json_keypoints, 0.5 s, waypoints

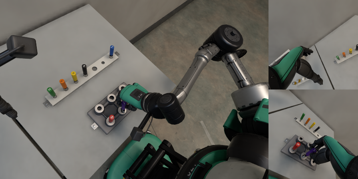R 397 -40 124, 1 -1 -100, 100 -2 1, 4, tips 15 39 123, 26 60 126, 4 56 124, -10 43 56, -22 42 51. L 587 201 316, 0 0 -100, -100 0 0, 96, tips 15 12 123, 21 -106 124, 4 -106 125, -13 -107 122, -28 -104 102. Camera 344 137 664, 12 -41 -90, -73 -65 20
{"right": {"points": [395.5, -39.0, 243.9, 384.8, -39.8, 123.8, 408.5, -40.3, 124.0], "thumb": [14.6, 39.4, 122.7], "index": [26.5, 60.4, 126.3], "middle": [3.7, 55.7, 124.2], "ring": [-9.7, 42.9, 55.9], "little": [-21.9, 41.8, 51.3]}, "left": {"points": [586.8, 201.0, 435.8, 528.7, 201.0, 315.8, 644.7, 201.0, 315.7], "thumb": [15.0, 12.0, 123.1], "index": [21.1, -105.7, 124.2], "middle": [4.0, -106.2, 125.3], "ring": [-12.6, -106.9, 121.5], "little": [-28.1, -104.4, 102.2]}}

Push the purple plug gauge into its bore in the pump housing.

{"right": {"points": [395.7, -38.9, 242.1, 387.1, -39.6, 122.0, 407.1, -40.0, 122.2], "thumb": [16.3, 63.5, 110.7], "index": [20.6, 41.7, 118.2], "middle": [5.1, 43.6, 117.5], "ring": [-9.8, 42.4, 55.8], "little": [-21.6, 41.9, 51.2]}, "left": {"points": [586.6, 201.1, 435.9, 528.6, 201.0, 315.9, 644.6, 201.0, 315.9]}}
